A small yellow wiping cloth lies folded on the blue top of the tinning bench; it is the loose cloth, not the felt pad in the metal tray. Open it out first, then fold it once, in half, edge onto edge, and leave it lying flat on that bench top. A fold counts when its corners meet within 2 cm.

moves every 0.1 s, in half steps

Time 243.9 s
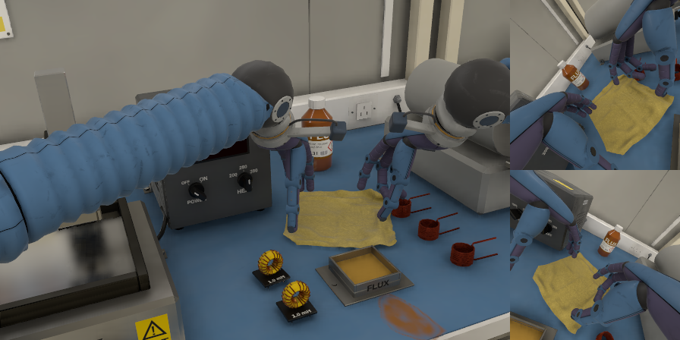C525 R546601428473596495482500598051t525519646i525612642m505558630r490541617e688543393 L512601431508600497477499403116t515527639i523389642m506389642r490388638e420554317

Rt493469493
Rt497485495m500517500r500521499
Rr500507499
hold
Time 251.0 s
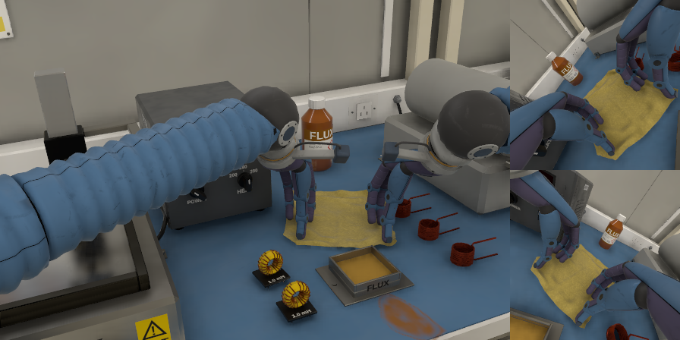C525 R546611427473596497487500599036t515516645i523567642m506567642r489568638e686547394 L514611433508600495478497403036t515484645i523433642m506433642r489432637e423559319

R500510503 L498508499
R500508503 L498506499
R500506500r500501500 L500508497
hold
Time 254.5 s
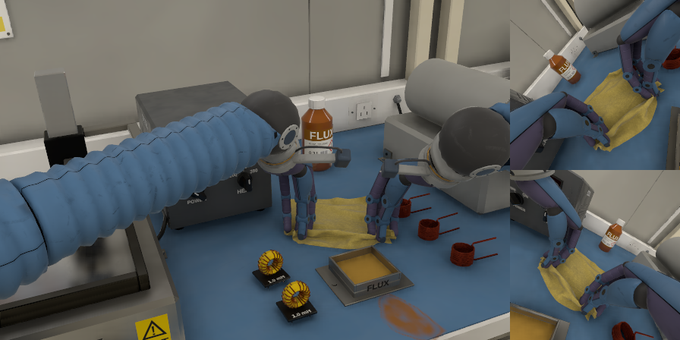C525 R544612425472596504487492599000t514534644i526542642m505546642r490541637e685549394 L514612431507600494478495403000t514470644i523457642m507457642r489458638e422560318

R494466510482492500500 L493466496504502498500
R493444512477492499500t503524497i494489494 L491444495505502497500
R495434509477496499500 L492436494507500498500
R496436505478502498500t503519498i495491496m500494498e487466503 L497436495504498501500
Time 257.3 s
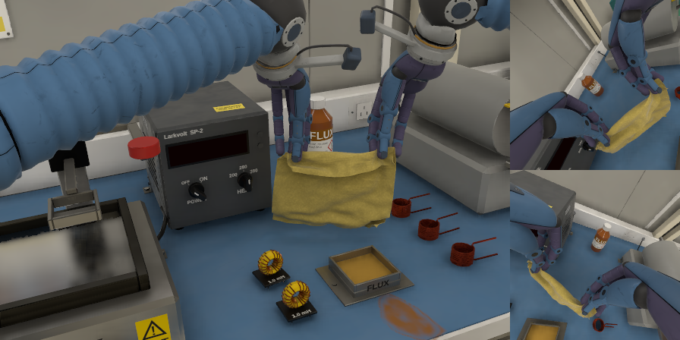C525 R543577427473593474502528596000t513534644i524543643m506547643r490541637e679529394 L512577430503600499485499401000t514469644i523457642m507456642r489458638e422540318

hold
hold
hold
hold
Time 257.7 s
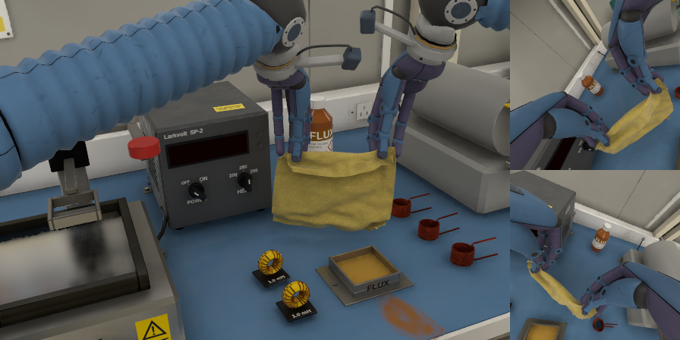C525 R543577427473593474501528596000t513534644i524543643m506547643r490541637e679529394 L512577430503600499485499401000t514469644i523457642m507456642r489458638e422540318

hold
hold
L500496497
R498496496
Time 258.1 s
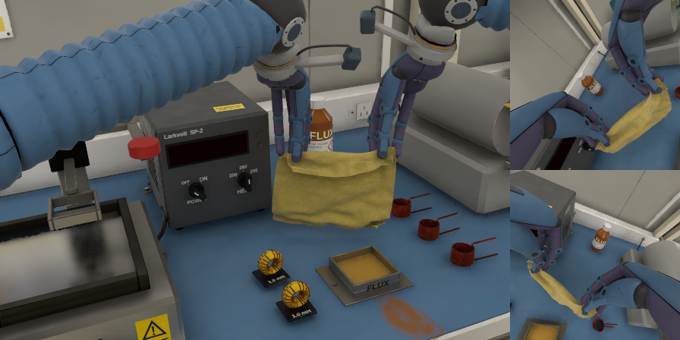C525 R543577427473593474502528596000t513534644i524543643m506547643r490541637e679529394 L512577430503600499485499401000t514469644i523457642m507456642r489458638e422540318

R496496476 L498498475
R494496451 L495500449
R494498438 L494502438
R495500446 L495504446500500503500e481502476
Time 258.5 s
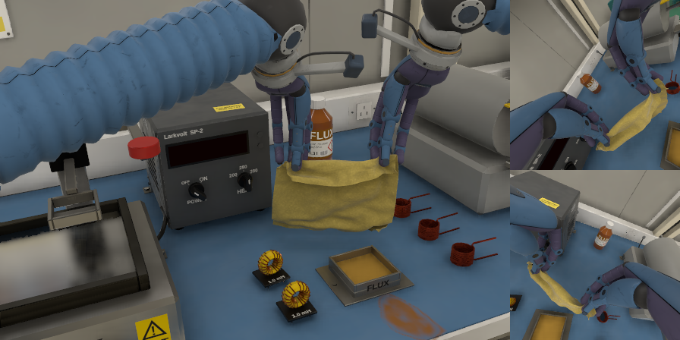C525 R542577419473593474502527596000t513534644i524543643m506547643r490541637e680529394 L511578422503600499485500401000t514469644i523457642m507456642r489458638e418541313

R499516494500502500500 L501520493499498504500e505506507
R505536551497504500500 L506536549501498506500e529512537
R509556580 L509556580499500507500
R509564583497504500500t503512499i497492496 L510560584501498508500
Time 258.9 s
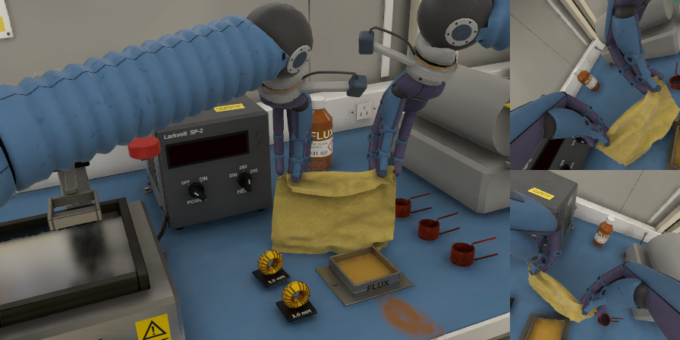C525 R542583423473592473503529596000t513534644i524543643m506547643r490541637e679533395 L512584426500600499485499401000t514469644i523457642m507456642r489459638e422542318

R508564577499506502500t503515499i497491496m500493497 L510562576502498510500
R508560569500506500500t503518498i496490495m500493496e488534508 L509560567502498510500
R505540544t504521497i496489494m500492496e486522507 L505540544
R500512516t504520497e492508504 L503514515503500503500
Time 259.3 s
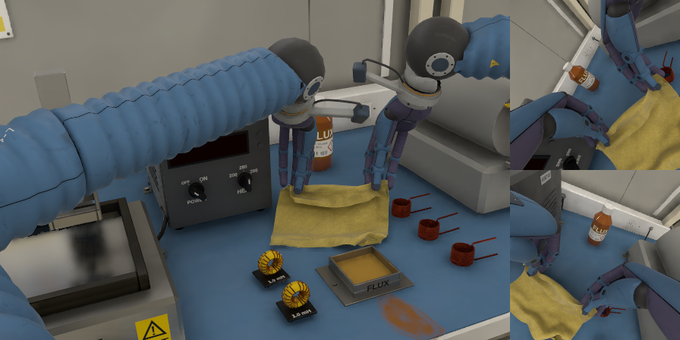C525 R545598440472592472506530595000t512534644i523543643m506547643r490541637e678539396 L514598443493600499487498401000t514469644i523457642m507456642r489459638e431548327

Rt504517498i497490495m500493496 L498496499
Rt503511499i498492496m500494497
Ri498492497
hold
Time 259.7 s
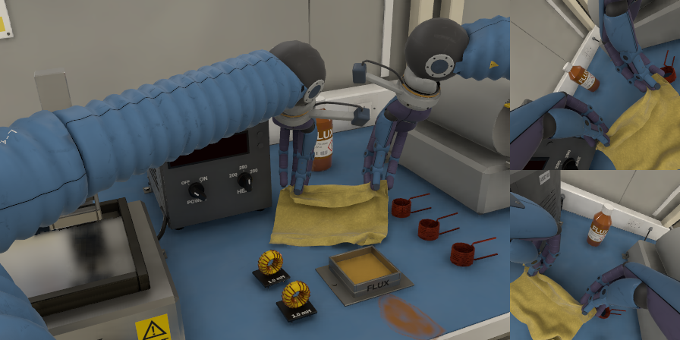C525 R544598440472592473506530595000t513534643i524543643m506547643r490541637e678539396 L514598443493600500487499401000t514469644i523457642m507456642r489459638e431548327

hold
hold
R502516520496502499500 L503512518502498504500
R505536541493506496500 L508532540501498508500e540512536
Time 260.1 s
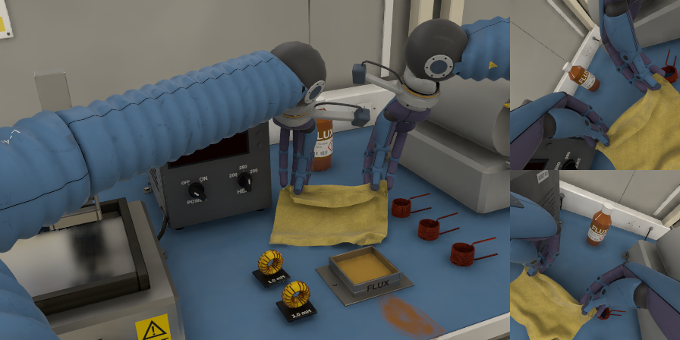C525 R545599442472592472507531595000t513534643i524543643m506547643r490541637e677540397 L514599445492600501487500401000t514469644i523457642m507456642r489459638e432548329

R506546549494506498500 L510546547501498508500e546516541
R505542544497504497500 L505542544502498507500
R504534532498502499500 L502532533502500504500
R501526521500502500500 L502526523
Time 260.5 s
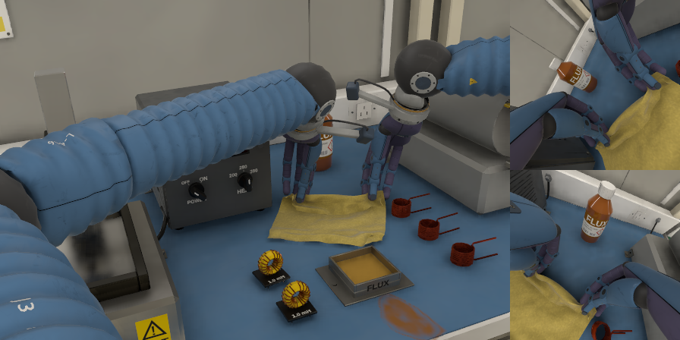C525 R546609452472591469511535593000t513534643i524543643m506547643r490541637e674545398 L515609455487599500488499401000t514469644i523457642m507456642r489459638e440551335

R500516516 L501520514502500501500
R499510510 L501512508
L500502503
Rt503513499i497492496
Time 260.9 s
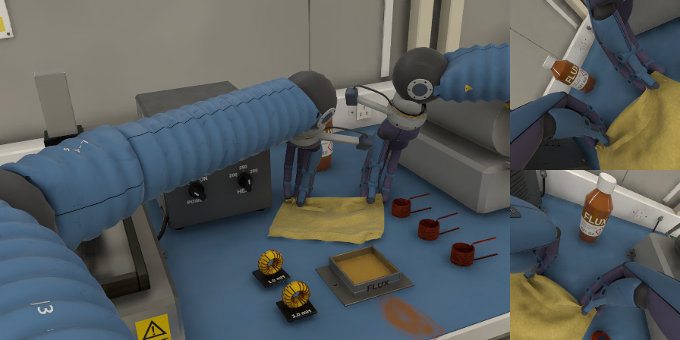C525 R546612455472591470511534593000t513534643i524542643m506547643r490541637e673546398 L516612457486599501488499401000t514469644i523457642m507456642r489459638e442553337

Rt503516499i496491495m499493497
Rt503519498i496490494
Rt503520498r500501500 L498500499t502474497
R502498501t503512499i498496496m500498497r499505501 L499500502t502482499i498506496m499502498r500495500
R501496506t502499501i499508499m500508500r499513501 L501500506t501497500i500493499m499491499r500487500
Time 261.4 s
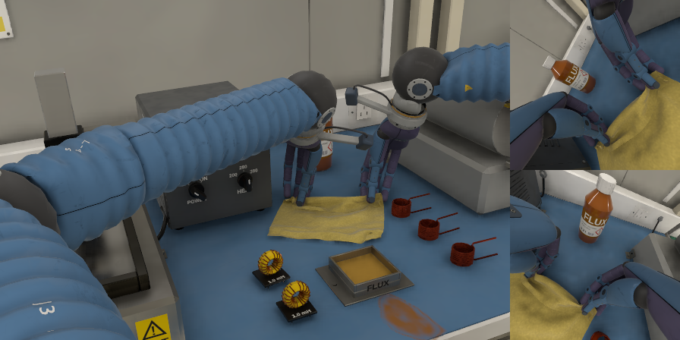C525 R546612455472591470511534593000t513535643i524544642m506548643r489544638e673546398 L516612458486599501488499401000t514468644i523455642m506455642r489456638e443553337

R501496508t502489501i499516500m500515501r500518501 L501500508t501508500i500485500m499484500r500482501
R501494508t502485501i500517500m500513500r500513499 L499500510t501512500i500484500m500485500r501489499
R501492508i499512500m500512500r501505499 L498500509t501512500r501492500
R501492511t500496500i499504500m500509500r500505500 L499498510t501509500i500496500m500497500
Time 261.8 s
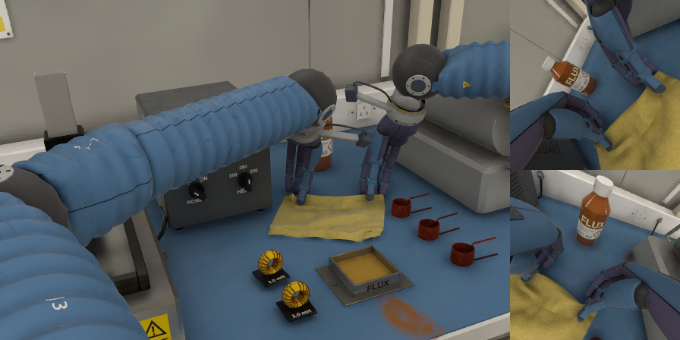C525 R547611458472591470511534593025t515521645i523562642m506560641r490559637e672546399 L516612461486599501488499401024t515478644i523439642m506439642r490440637e444553338

R500492513r500503500 L501496511r500497500
R500490513m500504501 L501492511
R501484511 L501482511e517494511
R501474508m500498501 L499470510t500499500
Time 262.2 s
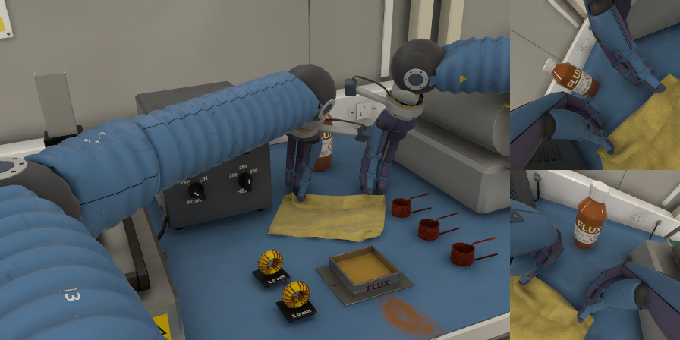C525 R547610461472591470511534593027t515521645i523561642m506565642r490562637e671546399 L516611463486599501488499401029t515482644i523439642m506439642r490438637e447553340

R501460496503498500500m500496500 L498460499t499497500
R502454486504494498500m500496500 L497462485t499496500
R505460475510484498500 L496464468501502498500
R508474468513474497500e518490494 L494470454501506496500
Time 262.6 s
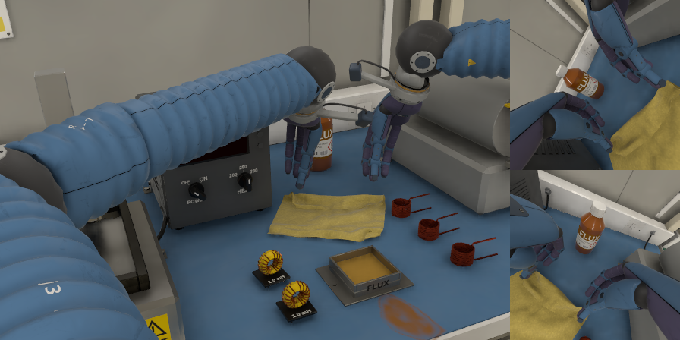C525 R548602458476593472504529596025t515521645i523561642m506561642r490562637e673542398 L516603460487599502487500401025t515479644i523439642m506439642r490438637e444549338

R511486465514470496500e522492492 L493478442501508493500
R513490466515470494500 L493484434501510493500
R513494466517472496500 L492490428501510493500e449508458
R513496466515472497500 L492496425502510491500e449512455
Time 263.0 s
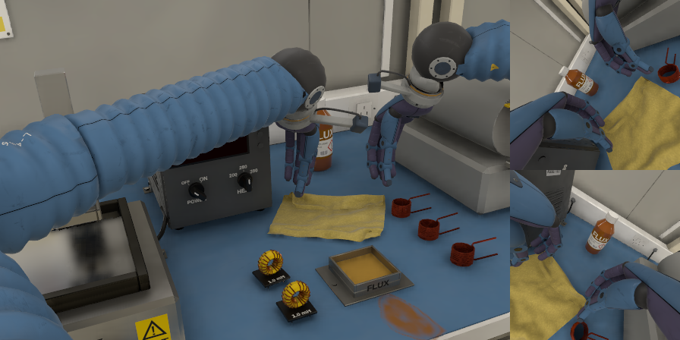C525 R551601451484597479483518597025t515521645i523561642m506561642r490562637e680540396 L515601446492600504480502402025t515478644i523439642m506439642r490438637e433549329

R513496466514470496500 L493500427501512490500e450516453
R510494466517470496500 L496502427499514492500
R507500464517472496500 L499510429501514493500
R505502465518474497500 L501512433501512493500
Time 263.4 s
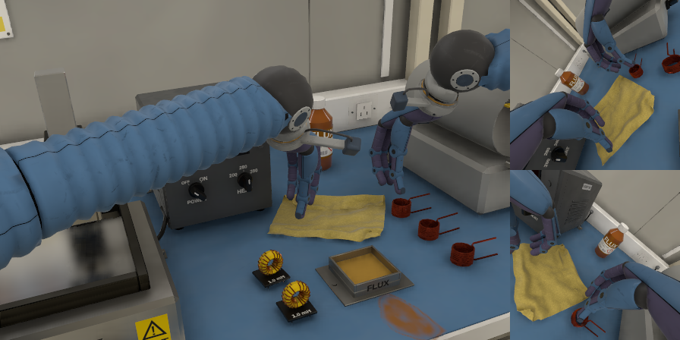C525 R554601445491599489463507593025t515521645i523561642m506561642r490562637e686540393 L514602431498600506470505405025t515478644i523439642m506439642r490438637e422552319

R502504463519474495500 L502510439499512494500
R502508463519474495500 L501510446499510494500e476512470
R499506463521474497500 L500508456501508496500
R500506466518478497500 L501504467500506497500
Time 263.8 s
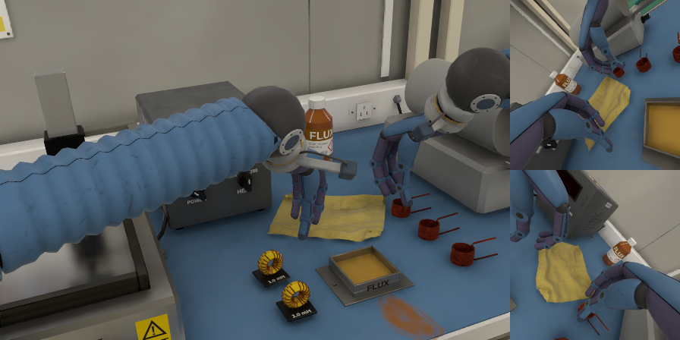C525 R554603438495600503446495584025t515521645i523561642m506561642r490562637e691541391 L515605420502600506464506407025t515478644i523439642m506439642r490438637e416555311

R499504479510486498500 L500502482498504499500
hold
hold
hold
